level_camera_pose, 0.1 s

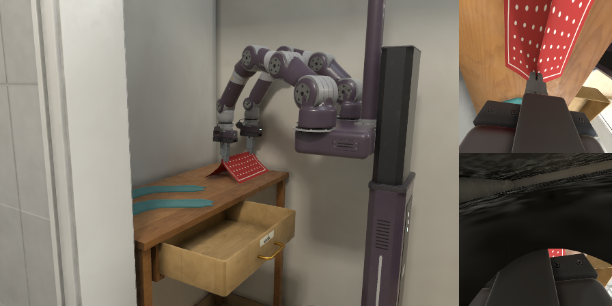R 102 311 1745, -1 100 1, 85 1 -52, 2. L -18 310 1553, -1 100 0, 85 1 -53, 2. Base. Camera 1203, 0 18 98, 100 0 0
R525578686499600501585501448002 L495578638499600500585501447002 B500500500

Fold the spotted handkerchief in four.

R526570686496600504585505448004 L496570638497600504585505447005
